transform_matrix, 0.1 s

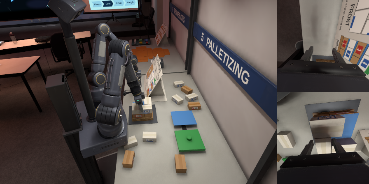R 321 32 117, 19 -7 -98, 33 95 0, 66. L 371 309 146, 0 0 -100, 94 -33 0, 66. Base. Camera 21 -894 919, 24 79 -57, 94 -34 -7
right matrix: -0.926 0.326 0.190 0.321 0.319 0.945 -0.067 0.032 -0.201 -0.002 -0.980 0.117; gripper: 0.066
left matrix: 0.328 0.945 0.003 0.371 0.945 -0.328 0.000 0.309 0.001 0.003 -1.000 0.146; gripper: 0.066
base: 0.000 0.000 0.000

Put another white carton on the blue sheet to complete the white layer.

right matrix: -0.937 0.326 0.125 0.315 0.323 0.945 -0.046 0.018 -0.134 -0.003 -0.991 0.158
left matrix: 0.328 0.945 0.003 0.405 0.945 -0.328 0.001 0.297 0.002 0.003 -1.000 0.182
